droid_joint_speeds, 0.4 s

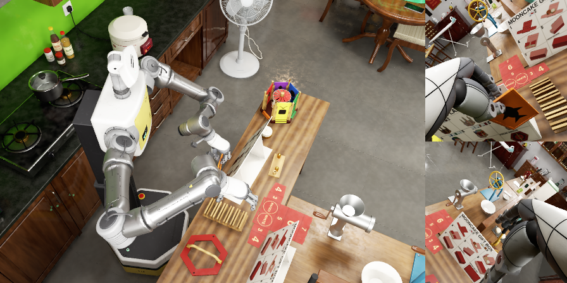R joints 71 95 -41 101 -88 79 -153, 559 -400 643, 0 0 -100, 100 0 0, 104, tips 9 -10 133, 25 112 135, 6 113 135, -11 113 131. L joints 49 21 -66 134 19 -113 80, 474 -35 349, 1 -1 -100, -98 20 -1, 0, tips 17 -42 134, 25 -59 135, 7 -58 135, -11 -46 61. Torso joints 931. Base. Camera 545 -1088 1898, -6 60 -80, 99 12 1

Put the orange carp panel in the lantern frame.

[0.00, 0.00, 0.00, 0.00, 0.00, 0.00, -0.01, 0.00, 0.000, 0.000, 0.000, 0.000, 0.000, 0.000, 0.000, 0.000, 0.000, 0.000, 0.000, 0.000, -0.16, 0.45, 0.35, 0.14, 0.12, 0.05, -0.09, 1.00, 0.000, 0.000, 0.000, 0.000, 0.000, 0.000, 0.000, 0.000, 0.000, 0.000, 0.000, 0.000, 0.000, 0.000, 0.000, 0.000]
